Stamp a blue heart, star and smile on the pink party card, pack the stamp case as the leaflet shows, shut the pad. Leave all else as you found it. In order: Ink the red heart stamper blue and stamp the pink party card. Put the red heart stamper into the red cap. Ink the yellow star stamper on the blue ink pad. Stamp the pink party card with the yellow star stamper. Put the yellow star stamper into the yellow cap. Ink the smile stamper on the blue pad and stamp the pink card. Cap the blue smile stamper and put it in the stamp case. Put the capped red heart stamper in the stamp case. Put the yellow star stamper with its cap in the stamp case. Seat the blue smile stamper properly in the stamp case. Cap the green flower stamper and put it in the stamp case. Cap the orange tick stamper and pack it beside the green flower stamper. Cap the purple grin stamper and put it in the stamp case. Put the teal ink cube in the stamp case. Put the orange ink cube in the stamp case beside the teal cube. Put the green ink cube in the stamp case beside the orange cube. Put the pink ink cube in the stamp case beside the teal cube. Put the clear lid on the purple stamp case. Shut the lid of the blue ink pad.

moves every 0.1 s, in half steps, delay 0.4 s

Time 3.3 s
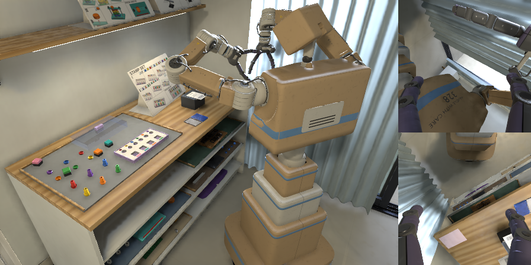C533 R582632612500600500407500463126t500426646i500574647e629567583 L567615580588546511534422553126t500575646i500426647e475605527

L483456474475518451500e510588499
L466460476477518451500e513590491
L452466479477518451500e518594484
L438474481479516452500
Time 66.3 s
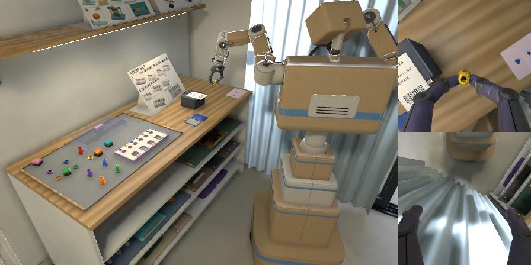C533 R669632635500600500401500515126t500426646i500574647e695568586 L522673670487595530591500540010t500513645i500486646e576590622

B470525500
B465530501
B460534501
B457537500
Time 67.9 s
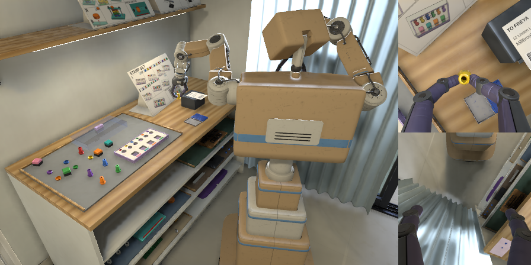C533 R610632585500600500401500514126t500426646i500574647e637568536 L463673619487595530591500541010t500513645i500486646e518590572

hold
hold
hold
hold
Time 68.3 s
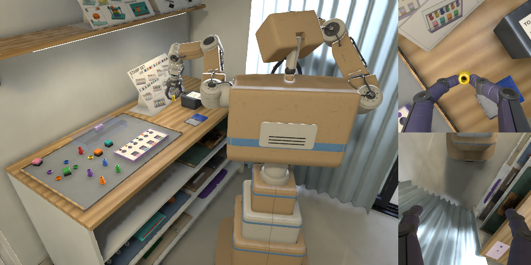C533 R606632581500600500401500514126t500426646i500574647e633568533 L459673615486595529591500541010t500513645i500486646e514590568

hold
hold
L490498483500494500500
L473500465500488500500
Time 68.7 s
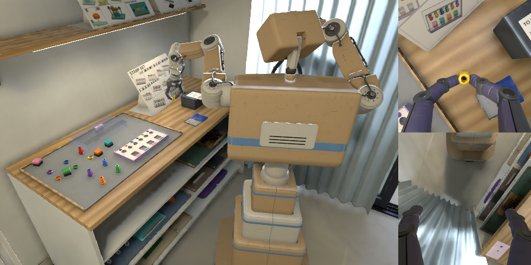C533 R606632581500600500401500514126t500426646i500574647e633568532 L459673615486595530591500541010t500513645i500486646e513590568

L455502445500480500500
L443504430500474502500
L436506423500470502500
L436506423498470500500
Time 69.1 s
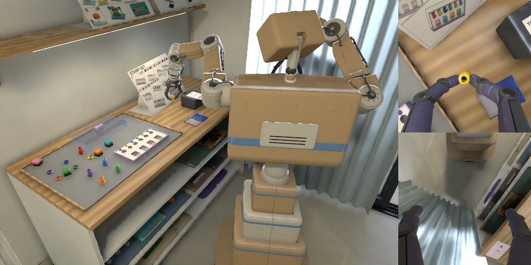C533 R606632582500600500401500514126t500426646i500574647e633568533 L456673612485595529589500545010t500513645i500486646e513589568

L436506421498470500500
L436506421498470502500e454500495
L434504421498470502500
L436504423500470502500
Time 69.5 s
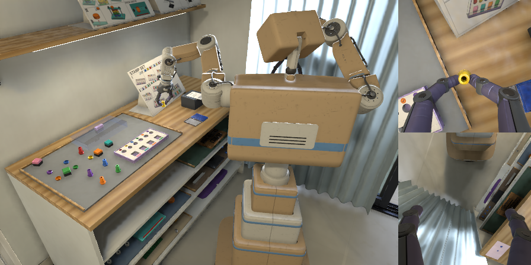C533 R606632581500600500401500514126t500426646i500574647e633568533 L442675597479595525578500563010t500513645i500486646e506590568

L436506423500470502500
L434506421498468500500
L436504423498470500500
L434504421500470502500
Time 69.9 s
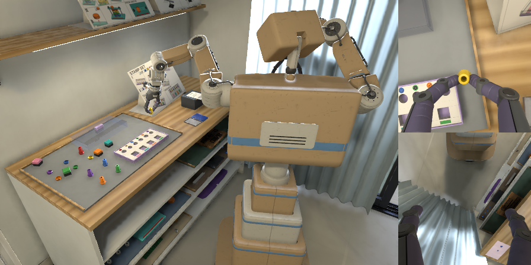C533 R606632581500600500401500514126t500426646i500574647e633568533 L425677577473595518559501581010t500513645i500486646e496590567

L436504423500470502500
L438506423498470502500
L436506423498470502500e439508466
L434506423500470502500
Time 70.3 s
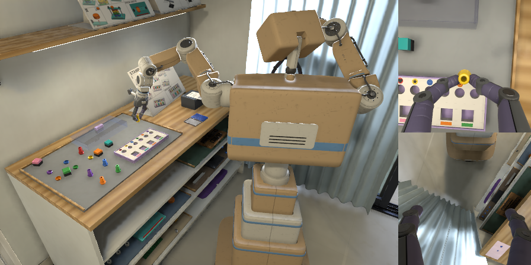C533 R606632581500600500401500514126t500426646i500574647e633568533 L412679563470595512541502591010t500513645i500486646e482592563

L436504423500470502500
L436504423500470502500
L436504423500470502500
L436504423500470502500
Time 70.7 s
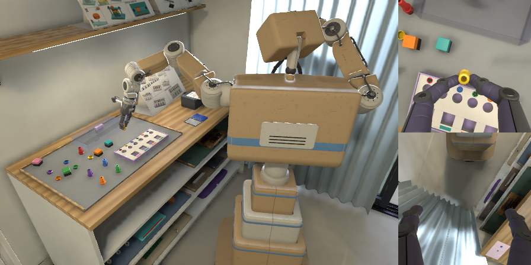C533 R606632581500600500401500514126t500426646i500574647e633568533 L397681546468595504520503598010t500513645i500487646e468593555

L436504423500472502500
L441504430500474502500
L455504445500478502500
L470502463500484502500
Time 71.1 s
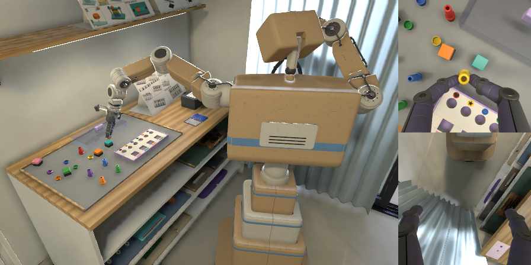C533 R606632581500600500401500514126t500426646i500574647e633568533 L382683529468595496496503600010t500513645i500487646e455597543

L486498480
hold
hold
hold
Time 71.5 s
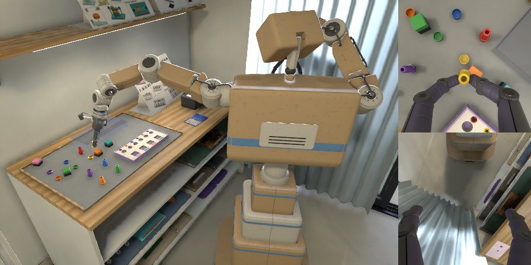C533 R606632581500600500401500514126t500426646i500574647e633568533 L371685516469595490479504598010t500513645i500487646e446601531

L492508499490500499500
L484522502478500496500
L479532506473500493500
L479532504472500495500
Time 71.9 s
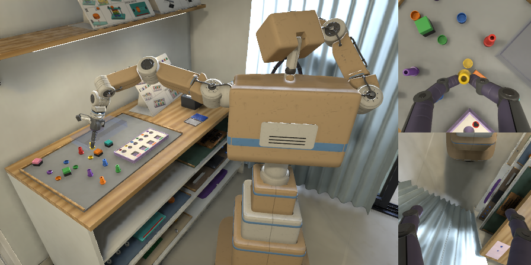C533 R606632581500600500401500514126t500426646i500574647e633568533 L371685516469594489479505598010t500513645i500487646e446601530

L484526500480500498500
L492522499488500499500
L500516500
L504512498
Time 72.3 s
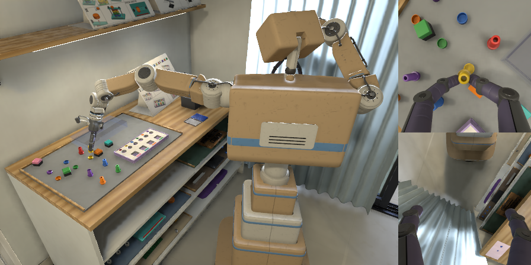C533 R606632582500600500401500514126t500426646i500574647e633568533 L366692517473592472480523595010t500513645i500487646e443612525

L506506501
L504500500
L504496502504500502500
L504496500510500503500
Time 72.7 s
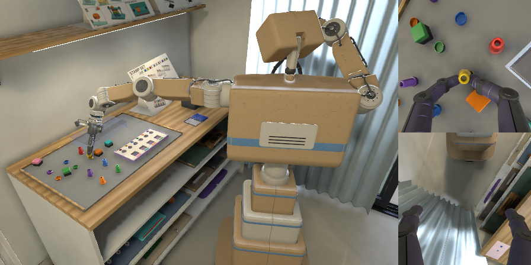C533 R606632581500600500401500514126t500426646i500574647e633568533 L365697517474591467480529594010t500513645i500487646e442619522

L506496497518502504500
L509498491526500505500
L509496489528500505500
L507496491526500505500
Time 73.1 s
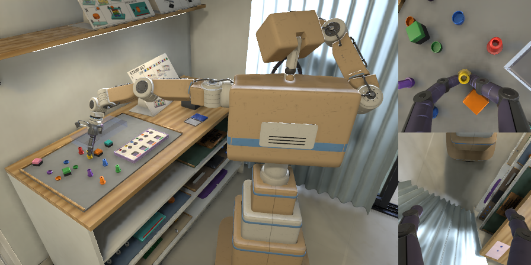C533 R606632581500600500401500514126t500426646i500574647e633568533 L364697518473591470480525595010t500513645i500487646e442619522

L505500492516500504500
L505504494t500488495i500518493
L504504498t500493497i500511496
L504504498t500495498i500508497
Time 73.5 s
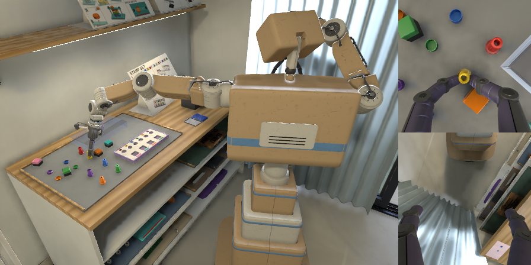C533 R606632581500600500401500514126t500426646i500574647e633568533 L365698517469594489479505598009t500513645i500487646e441614522

Lt500493497i500511496
Lt500491497i500514495
L502496496t500490496i500516493
L502492496t500489495i500519492
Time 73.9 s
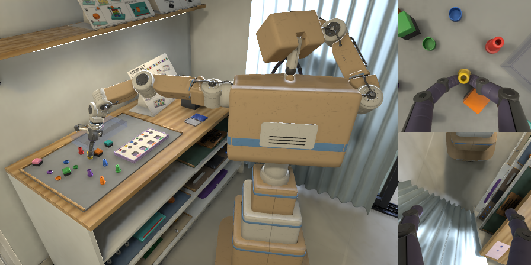C533 R606632581500600500401500514126t500426646i500574647e633568533 L365699517468594489479504598010t500513645i500486646e441614522

Lt500488495i500521491
L502494498i500514494
Lt500491497i500513494
Lt500502503i500497504
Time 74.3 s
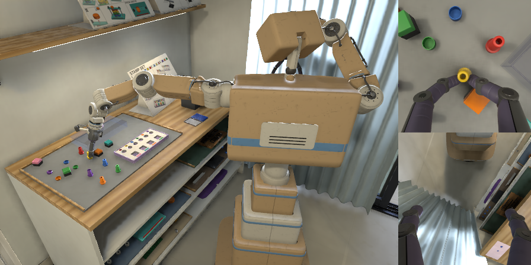C533 R606632581500600500401500514126t500426646i500574647e633568533 L365699517469594489479504598000t500507643i500495643e441614522

Lt500501503i500498504
Lt500500502i500500502
Lt500497501i500503501
Lt500497499i500506498
Lt500492496i500513494
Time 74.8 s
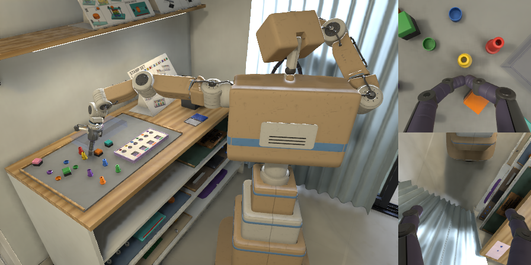C533 R606632581500600500401500514126t500426646i500574647e633568533 L365698517469594489479504598000t500508646i500493647e441614522

Lt500496497i500508495
Lt500506499i500495498
Lt500515500i500484500
Lt500516501i500481501
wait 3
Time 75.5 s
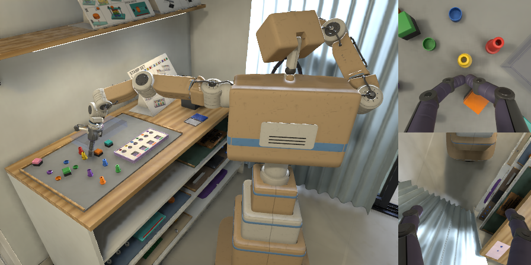C533 R606632581500600500401500514126t500426646i500574647e633568533 L365698517469594489479504598012t500516645i500487645e441614522

Li500499500
L496496496502500500500
L488496495
L483496494504500500500
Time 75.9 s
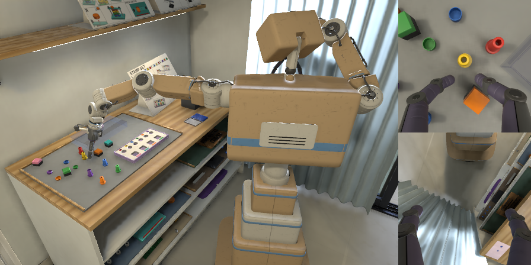C533 R606632581500600500401500514126t500426646i500574647e633568533 L365698517469594489479504598032t500524646i500476646e441614522

L481492492
L479490492504502502500
L481492492506500503500
L491494493
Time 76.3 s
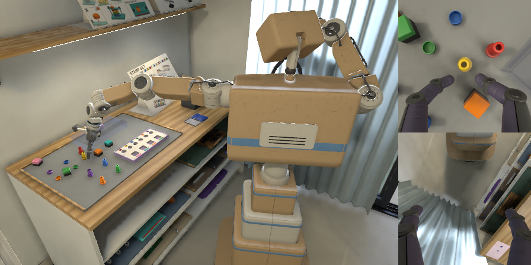C533 R606632581500600500401500514126t500426646i500574647e633568533 L361699516469595491479503598032t500524646i500476646e440616516

hold
hold
L506494497500500500500
hold
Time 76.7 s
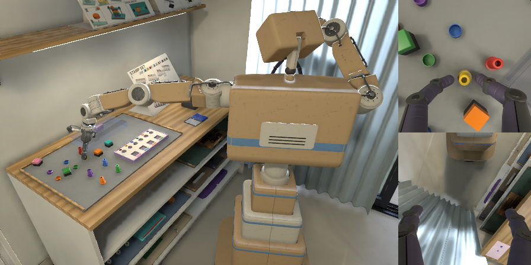C533 R606632581500600500401500514126t500426646i500574647e633568533 L357698515468595493479500598032t500524646i500476646e439621510

hold
hold
hold
hold
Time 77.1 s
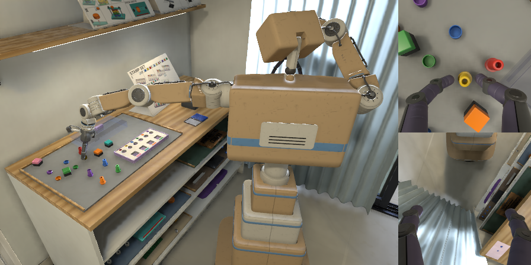C533 R606632581500600500401500514126t500426646i500574647e633568533 L357698515468595493479500598032t500524646i500476646e439621509

L504494498t500494500i500505500
hold
L506494497t500494500
Lt500494500i500505500
Lt500494500i500505500
Lt500494500i500505500
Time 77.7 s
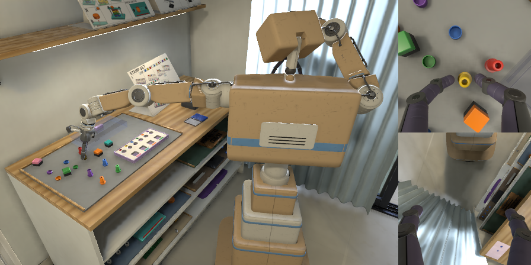C533 R606632581500600500401500514126t500426646i500574647e633568533 L357698515468595493479500598023t500519646i500480647e439621510

Lt500494500i500505500
Lt500494497i500508497
Lt500489494i500517492
Lt500484492i500525488
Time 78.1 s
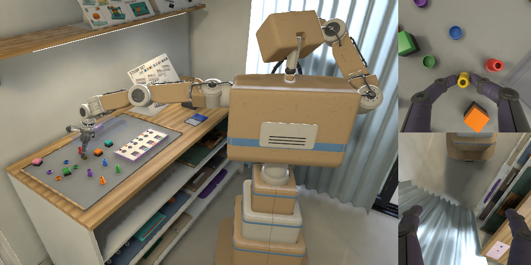C533 R606632581500600500401500514126t500426646i500574647e633568533 L357698515468595493479500598014t500514647i500483647e439621509

Li500523489
L506496497t500484493
L506500497
L506502499
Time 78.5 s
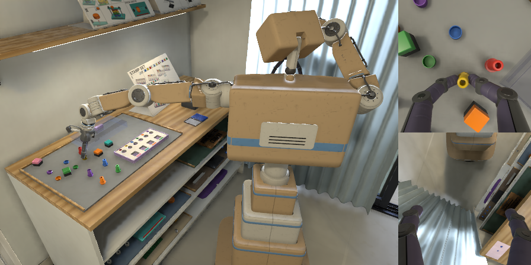C533 R606632581500600500401500514126t500426646i500574647e633568533 L357698515468595493479500598011t500513646i500485646e439621509

L506502499
hold
hold
L506496497
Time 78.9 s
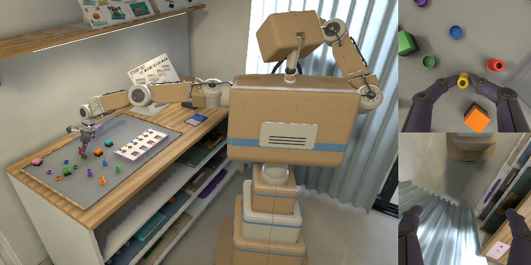C533 R606632581500600500401500514126t500426646i500574647e633568533 L357699515468595493479500598011t500512646i500485646e439621510

L506494497
L506494497
hold
hold
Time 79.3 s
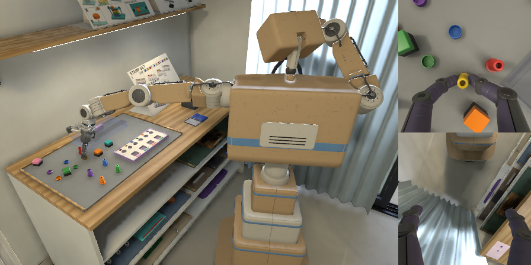C533 R606632581500600500401500514126t500426646i500574647e633568533 L357699515468595493479500598011t500512646i500485646e439621510

Lt500488495i500518493
Lt500496498i500506498
Lt500501500i500499500
Lt500503500i500497500
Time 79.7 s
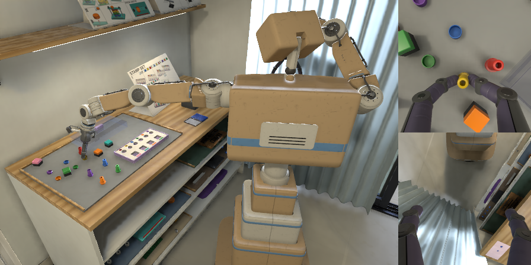C533 R606632581500600500401500514126t500426646i500574647e633568533 L357698515468595493479500598011t500512646i500485646e439621510

L504494496t500505500i500495500
Lt500509500i500493500
Lt500507500i500496500
Lt500504500i500499500
hold
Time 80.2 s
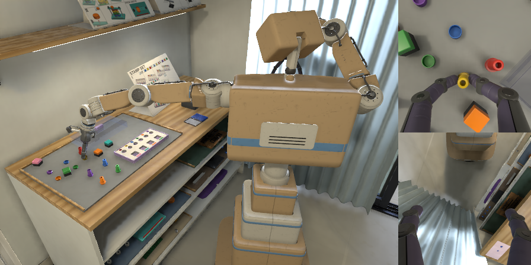C533 R606632581500600500401500514126t500426646i500574647e633568533 L357698515468595493479500598016t500515646i500482646e439621510

hold
L506490497
L506474497
L508456497
L517454496500494502500
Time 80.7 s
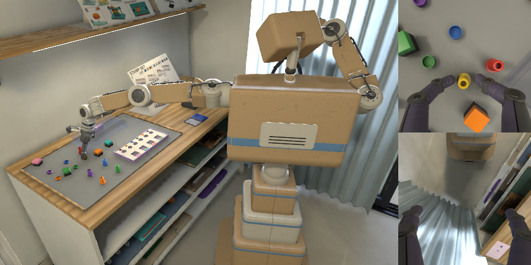C533 R606632581500600500401500514126t500426646i500574647e633568533 L357698515468595493479500598027t500522646i500478646e439621510

L525462493498486504500
L529476493496478504500e501482512
L529484495496470504500e504476539
L531488495496466504500e508478561
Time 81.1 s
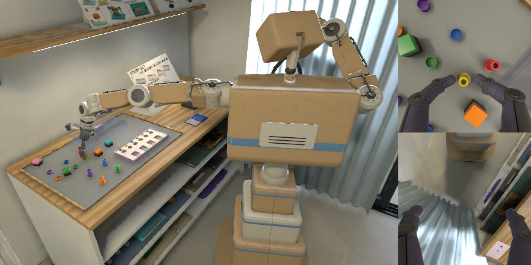C533 R606632581500600500401500514126t500426646i500574647e633568533 L358692515467594492477500597027t500522646i500479646e438621506

L535488494493466505500t500501500i500499500e516488580
L537490492493466505500e523502587
L537492492493464505500e526504579
L537494492493466505500e522506559
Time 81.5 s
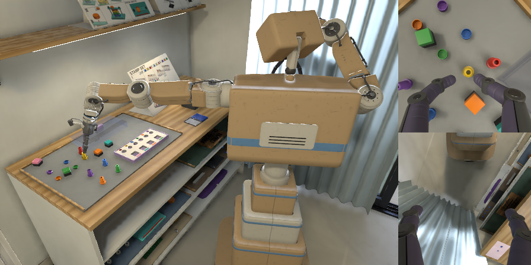C533 R606632581500600500401500514126t500426646i500574647e633568533 L362689514467593483461502592027t500522646i500479646e439616513

L537494492493466505500i500499500e516506540
L535494490493466505500e511504525
L533494491493466505500e508500519
L533494491492466503500
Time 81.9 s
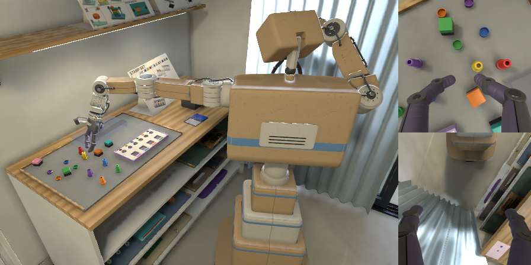C533 R606632582500600500401500514126t500426646i500574647e633568533 L369687513469590469436504576029t500523646i500478646e444617530

L533494491493466505500t500501500
L533492491493466505500
L533492493493466505500
L531494491493466505500
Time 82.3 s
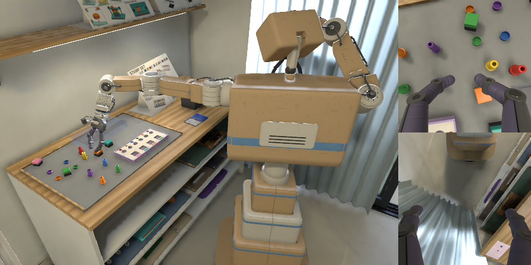C533 R606632581500600500401500514126t500426646i500574647e633568533 L375687511474587459420504560029t500523646i500477646e447617535

L533494491493466505500i500499500
L531492491493466505500
L529494491494470503500
L519496492496482502500
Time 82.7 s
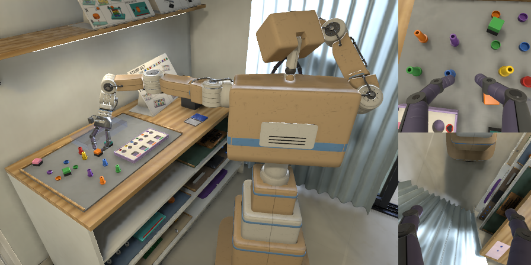C533 R606632581500600500401500514126t500426646i500574647e633568533 L381685510482584449407502537030t500524646i500477646e448616537

L511496495
L506496497
hold
hold
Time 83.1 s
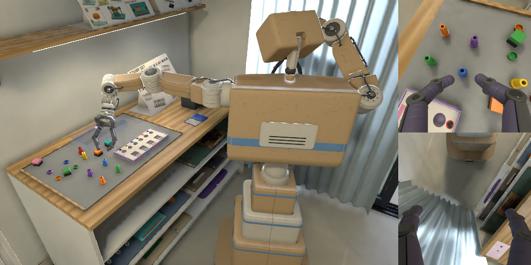C533 R606632581500600500401500514126t500426646i500574647e633568533 L387685508491581442401500515031t500524646i500476646e447614535

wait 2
L504498496
hold
L504496496
hold
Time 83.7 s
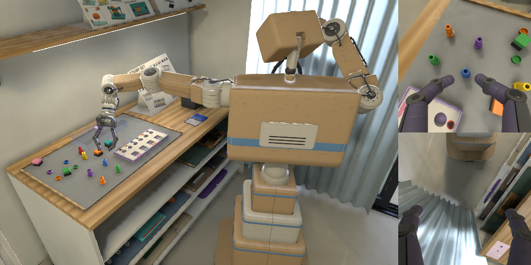C533 R606632581500600500401500514126t500426646i500574647e633568533 L387685508492581442401500514031t500524646i500476646e447614535

hold
L503508488
L502522480
L499532474
L499536474
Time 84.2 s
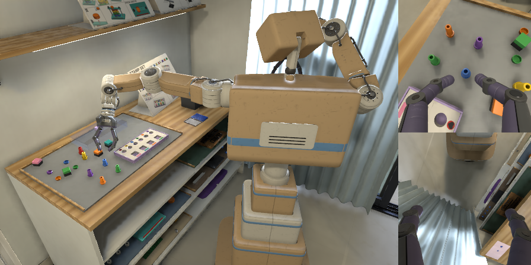C533 R606632581500600500401500514126t500426646i500574647e633568533 L387685508492581442401500514031t500524646i500476646e447614535

L500536480
L501534488
L503526494
L504518498
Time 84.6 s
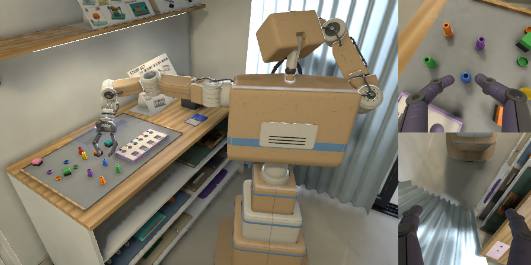C533 R606632581500600500401500514126t500426646i500574647e633568533 L387692504492581441401500514031t500524646i500476646e446619534

L504506498
hold
hold
hold
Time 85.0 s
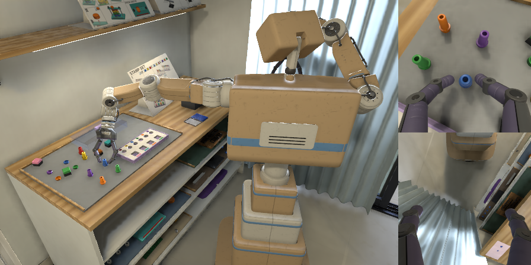C533 R606632581500600500401500514126t500426646i500574647e633568533 L386699503492581441401500514031t500524646i500476646e446622532

hold
L502498498
L502498500t500495500i500505500
hold
Lt500495500
Lt500495500i500505500
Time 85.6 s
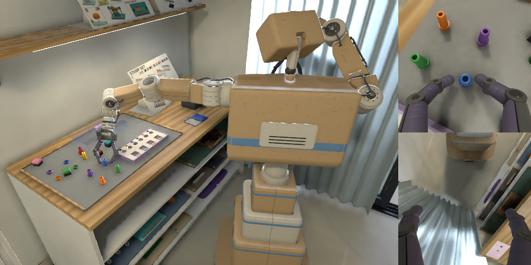C533 R606632581500600500401500514126t500426646i500574647e633568533 L386699503492581442401500514031t500524646i500476646e446623532

Lt500495500i500505500
Lt500495500
Lt500495500i500505500
Lt500498499i500504499
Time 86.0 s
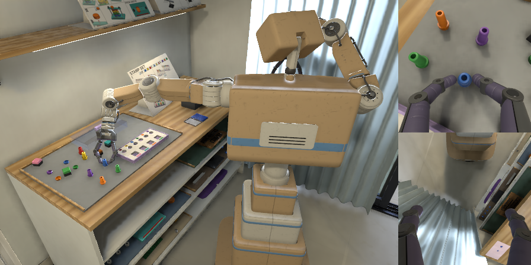C533 R606632581500600500401500514126t500426646i500574647e633568533 L386699503492581442401500514022t500519646i500481646e445623532

Lt500492496i500513495
Lt500486493i500521490
Lt500484493i500523489
Li500523489
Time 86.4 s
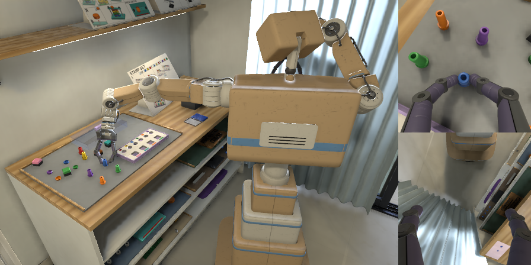C533 R606632581500600500401500514126t500426646i500574647e633568533 L386699503492581442401500514014t500514647i500484647e445623532

L504492496
L504476496
L506460501
L519452512500506500500
